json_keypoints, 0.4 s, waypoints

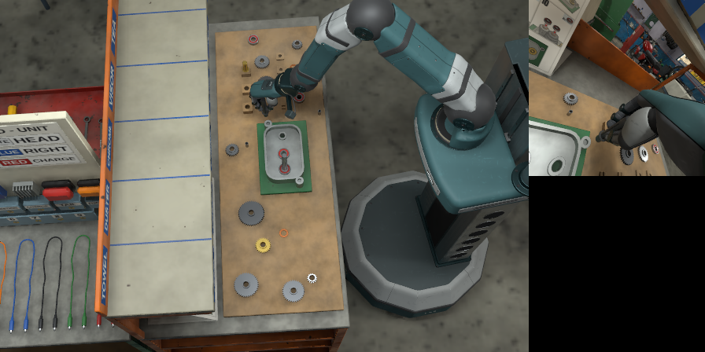R 504 -263 136, 0 0 -100, 85 -53 0, 6, tips 15 35 125, 24 56 126, 6 57 125. Camera 603 628 1827, -3 -37 -93, -98 19 -4
{"arm": {"points": [503.7, -262.5, 256.1, 492.8, -256.2, 136.0, 514.9, -270.1, 136.1], "thumb": [15.4, 35.4, 124.7], "index": [23.7, 56.3, 126.3], "middle": [6.0, 56.8, 125.3]}}

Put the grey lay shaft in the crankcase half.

{"arm": {"points": [476.5, -158.5, 255.9, 467.0, -154.5, 136.0, 485.5, -162.2, 135.9], "thumb": [15.4, 43.4, 122.7], "index": [22.5, 51.0, 124.6], "middle": [6.0, 53.8, 124.3]}}
